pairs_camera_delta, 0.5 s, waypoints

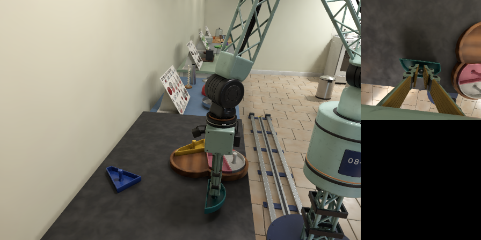R 118 224 852, -1 91 41, 20 -40 89, 16. Base. Camera 646, 1 -91 -42

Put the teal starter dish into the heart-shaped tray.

position x=-18 y=-56 z=+31 rotation rx=-0.3 ry=+25.3 rz=+11.3 grip=-16 | base forward=+0 left=+0 turn_left=+0.0
